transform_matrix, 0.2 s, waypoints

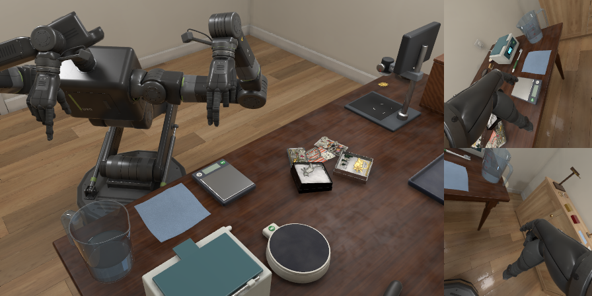R 454 31 144, -6 0 -100, 100 0 -6, 72, tips 15 -12 123, 15 105 124, 6 44 75, -10 40 68, -22 39 62. L 387 465 174, 0 0 -100, -100 0 0, 96, tips 15 12 123, 23 -106 124, 6 -106 125, -10 -40 66, -22 -39 60. Camera 1295 601 750, -78 -11 -61, -12 99 -1
right matrix: 0.002 0.998 -0.061 0.454 1.000 -0.002 0.001 0.031 0.001 -0.061 -0.998 0.144; gripper: 0.072; thumb: 0.015 -0.012 0.123; index: 0.015 0.105 0.124; middle: 0.006 0.044 0.075; ring: -0.010 0.040 0.068; little: -0.022 0.039 0.062
left matrix: 0.001 -1.000 -0.002 0.387 -1.000 -0.001 0.003 0.465 -0.003 0.002 -1.000 0.174; gripper: 0.096; thumb: 0.015 0.012 0.123; index: 0.023 -0.106 0.124; middle: 0.006 -0.106 0.125; ring: -0.010 -0.040 0.066; little: -0.022 -0.039 0.060

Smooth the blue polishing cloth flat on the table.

right matrix: 0.189 0.971 -0.150 0.450 0.970 -0.161 0.183 0.061 0.153 -0.180 -0.972 0.134; gripper: 0.051; thumb: 0.015 0.002 0.124; index: 0.015 0.087 0.125; ring: -0.010 0.040 0.066; little: -0.021 0.039 0.060
left matrix: 0.001 -1.000 -0.002 0.408 -1.000 -0.001 -0.001 0.457 0.001 0.002 -1.000 0.164; gripper: 0.077; thumb: 0.015 -0.002 0.124; index: 0.024 -0.090 0.125; middle: 0.006 -0.093 0.125; ring: -0.011 -0.040 0.067; little: -0.021 -0.039 0.060
